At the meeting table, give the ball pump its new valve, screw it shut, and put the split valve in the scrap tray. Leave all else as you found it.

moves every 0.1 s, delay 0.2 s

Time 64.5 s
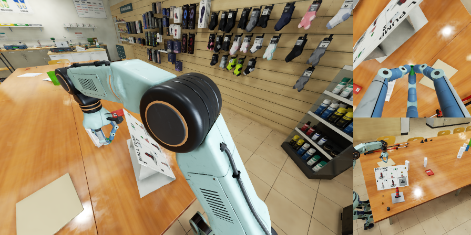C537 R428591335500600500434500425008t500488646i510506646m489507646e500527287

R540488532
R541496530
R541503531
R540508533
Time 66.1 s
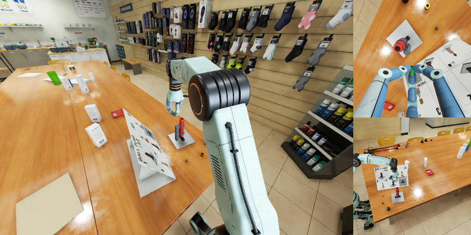C537 R498599392500600500434500425008t500488646i509506647m489507646e519530307

R513512510
R504511502
R499507498
R499504499
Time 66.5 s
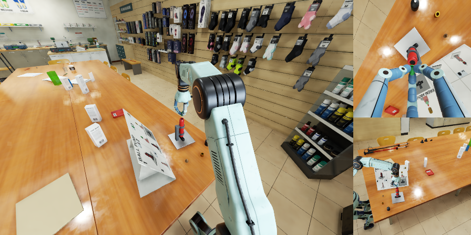C537 R507605399500600500433500425008t500488646i509506647m489507646e522534314

R499502500
hold
R500500499
hold
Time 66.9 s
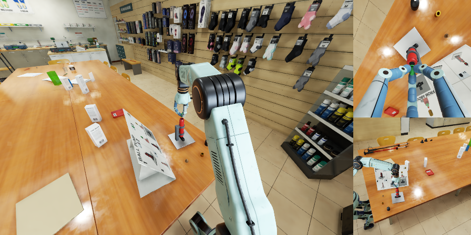C537 R506606399500600500434500425008t500488646i509506647m489507646e521534314

R500501500
R499504500
R499508500
R499510500
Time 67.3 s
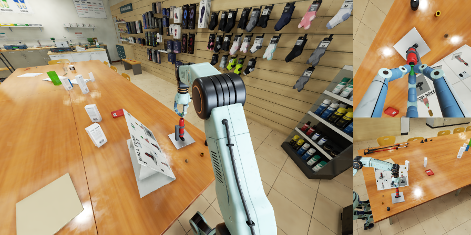C537 R506607399500600500433500425008t500488646i509506647m489507646e521534314

R500510500
R500509500t500504498i491497495m510495495
R501507501
R500506501
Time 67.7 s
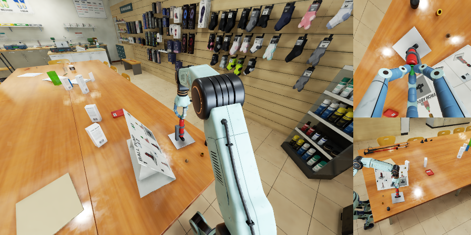C537 R506611399500600500434500425008t500488646i509506647m489507646e521534314

hold
hold
R500501500t500502499i496498498m505498497
R499501499500499500500t500501500i500500501m500501500
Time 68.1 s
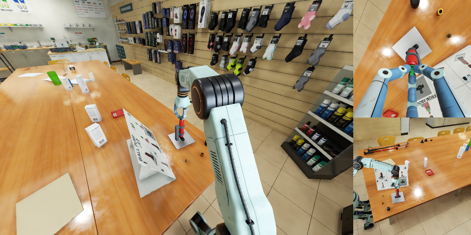C537 R506612399500600500434500425008t500488646i509506646m489506646e521535315

Rt500498500i502501500m498501500
R500500500t500496500i504503500m496502500
R500495500t500489500i511507500m491506500
R501487499t500485499i513507500m490506500
